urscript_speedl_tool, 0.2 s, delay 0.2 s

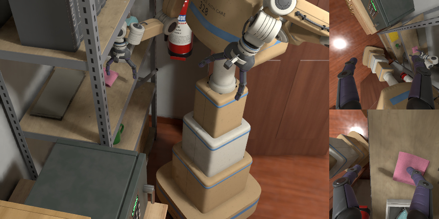R -189 1193 1430, -2 99 -11, -98 1 20, 110, tips 0 -63 146, 0 63 147. L 176 789 923, -37 91 16, -72 -39 57, 126, tips 0 75 146, 0 -74 147. Camera 2200, 1 70 71, 100 -1 0

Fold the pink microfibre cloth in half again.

speedl(in_tool([-0.027, -0.158, 0.004, 0.07, 0.07, 0.01]), a=5) # right
rq_move(33) # right
set_thumb([0.000, 0.000, 0.000]) # right
set_index([0.000, 0.000, 0.000]) # right
speedl(in_tool([0.000, -0.001, 0.000, 0.00, 0.00, 0.00]), a=5) # left
rq_move(0) # left
set_thumb([0.000, 0.000, 0.000]) # left
set_index([0.000, 0.000, 0.000]) # left
